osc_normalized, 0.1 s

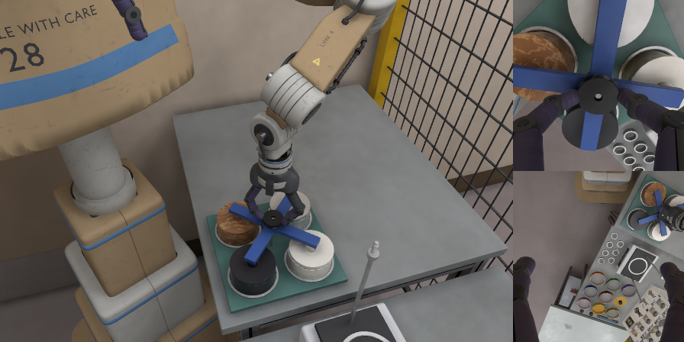R 282 -35 573, 0 0 -100, 0 100 0, 126, tips 0 -74 146, 0 74 147. L 271 241 113, 0 0 -100, 83 55 0, 36, tips 0 26 146, 0 -26 146. Base. Camera 660 -111 740, -57 45 -69, 63 78 -1

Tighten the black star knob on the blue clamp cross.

[0.000, 0.000, 0.000, 0.000, 0.000, 0.000, -1.00, 0.000, 0.000, 0.000, 0.000, 0.000, 0.000, 0.000, 0.000, 0.000, 0.000, 0.001, -0.289, 0.67, 0.000, 0.000, 0.000, 0.000, 0.000, 0.000, 0.000, 0.000, 0.000]
